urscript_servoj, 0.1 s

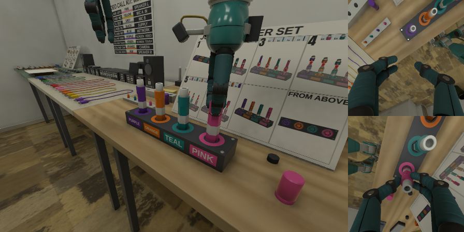R joints 118 13 -82 76 -81 83 -118, 414 158 118, 0 0 -100, 91 42 0, 17, tips 0 -17 145, 12 17 146, -12 18 146. L joints 115 114 -85 113 -71 95 -106, 370 449 242, 0 0 -100, -64 -77 0, 36, tips 0 27 145, 12 -26 147, -12 -26 147. Torso joints 436. Base. Head 40 25. Camera 174 59 207, 70 58 -42, 64 -77 0
servoj([2.0601, 0.2205, -1.4268, 1.3251, -1.4186, 1.4522, -2.0546]) # right
rq_move(220) # right
set_thumb([0.000, -0.017, 0.145]) # right
set_index([0.012, 0.017, 0.146]) # right
set_middle([-0.012, 0.018, 0.146]) # right
servoj([2.0147, 1.9869, -1.4877, 1.9642, -1.2383, 1.6574, -1.8504]) # left
rq_move(183) # left
set_thumb([0.000, 0.027, 0.145]) # left
set_index([0.012, -0.026, 0.147]) # left
set_middle([-0.012, -0.026, 0.147]) # left
set_torso([0.436])
set_base([0.000, 0.000, 0.0000])
set_head([0.6968, 0.4290])

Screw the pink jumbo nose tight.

servoj([2.0732, 0.2206, -1.4434, 1.3257, -1.4023, 1.4373, -1.5748]) # right
rq_move(253) # right
set_thumb([0.000, -0.002, 0.139]) # right
set_index([0.012, 0.006, 0.142]) # right
set_middle([-0.012, 0.005, 0.143]) # right
set_thumb([0.000, 0.026, 0.146]) # left
set_index([0.012, -0.027, 0.147]) # left
set_middle([-0.012, -0.025, 0.147]) # left
set_head([0.6948, 0.4287])
